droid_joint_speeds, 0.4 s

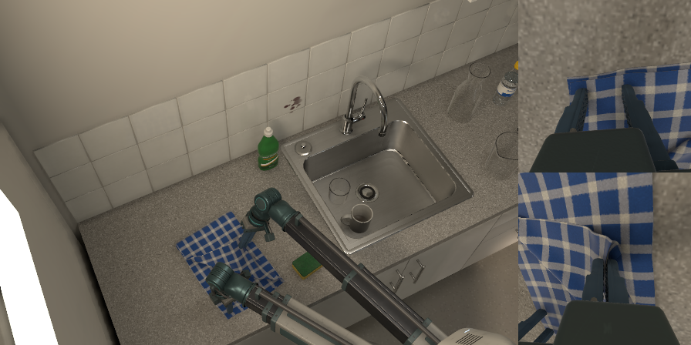R joints -62 207 219 23 -85 22, 360 627 948, -31 26 -92, 58 -71 -40, 2. L joints 77 12 41 0 -90 68, 152 612 927, 0 -1 -100, 57 82 0, 36. Torso joints 677. Camera -387 295 2710, 50 18 -85, 33 -95 -1

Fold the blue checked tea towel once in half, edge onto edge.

[0.00, 0.001, 0.001, 0.00, 0.00, 0.00, 0.97, 0.00, 0.001, 0.001, 0.00, 0.00, 0.00, 0.55, -0.001]
